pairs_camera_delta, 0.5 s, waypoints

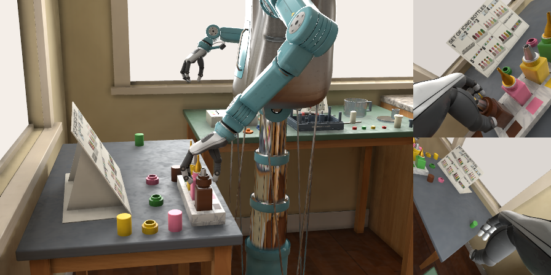R -57 -261 2120, -1 97 26, -87 12 -48, 35, tips 16 22 124, 21 72 126, 4 72 125. L -11 112 1331, -1 96 26, 100 0 5, 53, tips 15 -13 124, 21 -81 126, 4 -81 125. Base. Camera 588, 1 -96 -26

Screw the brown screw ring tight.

R: position x=+0 y=+0 z=+0 rotation rx=+0.0 ry=+0.1 rz=+0.1 grip=+1 thumb thumb_x=+0 thumb_y=-1 thumb_z=+0 | L: position x=+1 y=+1 z=+0 rotation rx=+0.5 ry=-56.9 rz=-15.3 grip=+1 thumb thumb_x=+0 thumb_y=+0 thumb_z=+0 index index_x=+0 index_y=+0 index_z=+0 | base forward=+0 left=+0 turn_left=+0.0
